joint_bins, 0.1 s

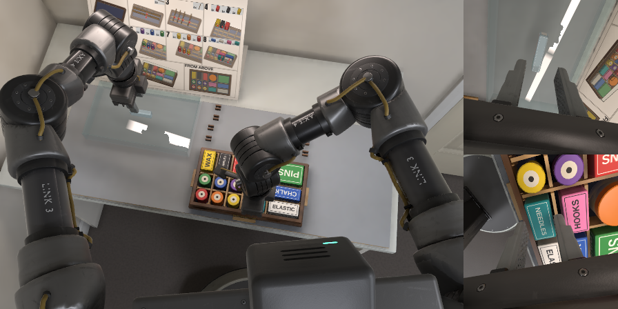R joints 84 -4 -116 106 -66 -12 -57, 367 -5 80, 0 0 -100, 97 -25 0, 33. L joints 88 20 -113 56 -69 12 24, 644 276 127, 0 0 -100, 97 -25 0, 36. Torso joints 828. Base. Camera 103 57 1113, 35 -2 -93, -8 -100 -1

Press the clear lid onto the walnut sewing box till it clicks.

129 130 128 126 129 129 123 92 128 128 128 128 128 128 128 84 128 128 128 128
